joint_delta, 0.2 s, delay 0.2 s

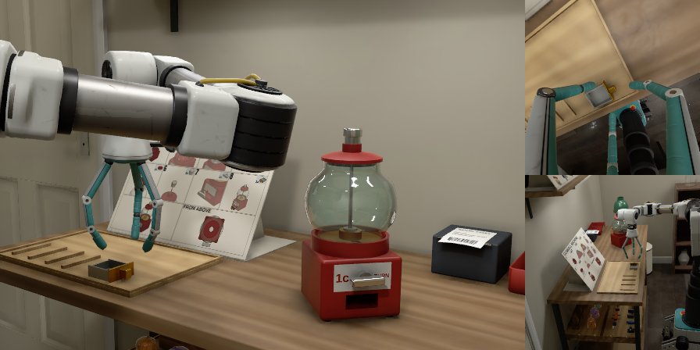R joints 84 33 -75 109 -96 99 36, 451 -33 80, 0 4 -100, -79 -61 -2, 74, tips 0 -44 199, 38 22 200, -38 22 199. Torso joints 279. Base. Camera -169 -898 359, 74 65 -15, 66 -75 0

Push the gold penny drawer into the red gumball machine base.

R485499475500475475506501t500500500i500500500m500500500 B500500500
